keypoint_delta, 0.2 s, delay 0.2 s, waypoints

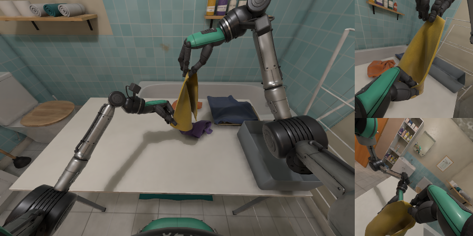R 34 175 386, -31 95 0, -95 -31 -4, 0, tips 19 41 124, 21 56 127, 2 50 124, -13 47 122, -28 49 109. L -11 356 338, 66 64 -40, -51 0 -86, 0, tips 15 -43 125, 22 -53 126, 5 -52 127, -13 -47 122, -28 -49 109. Base. Head 0 41. Camera 573, 0 70 71, 100 0 0

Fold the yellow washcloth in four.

R501500500498500501498500501t503539476i497469485m503490494r500501500l500501500 L499500499t506453471i497528485m500515492r500500500l500499500 B500500500
